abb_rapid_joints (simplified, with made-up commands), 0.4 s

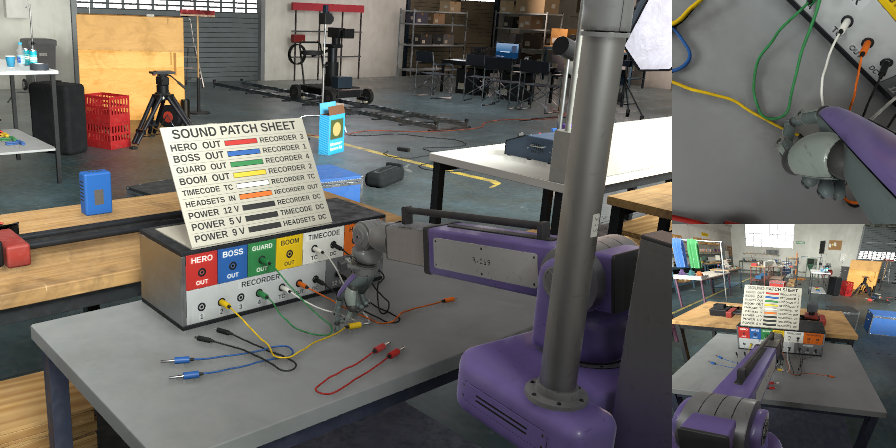R joints -4 81 110 0 -69 -2, 645 54 33, -43 -4 -90, 90 8 -43, 0, tips 33 78 94, 29 111 115, 5 29 74, -8 26 68, -19 29 64. Torso joints 654. Base. Camera -682 967 751, 81 -51 -28, -53 -85 4
MoveAbsJ [-3.6,81.0,109.8,0.4,-69.3,-1.8], v10, fine, tool0;
g_MoveTo 0.0;
Set_thumb [32.7,78.2,94.4];
Set_index [28.7,110.6,115.2];
Set_middle [5.3,28.8,74.3];
Set_ring [-8.1,25.9,68.2];
Set_little [-19.2,28.6,64.5];
Set_torso [654.5];
Set_base [0.0,0.0,0.0];

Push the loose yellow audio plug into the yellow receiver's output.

MoveAbsJ [-3.4,80.4,77.4,0.4,-69.0,-2.0], v400, fine, tool0;
Set_thumb [33.4,78.1,95.3];
Set_index [28.7,109.6,116.2];
Set_middle [5.3,29.0,74.5];
Set_ring [-8.3,25.9,68.3];
Set_little [-18.6,29.0,64.8];
Set_base [0.2,0.1,0.0];
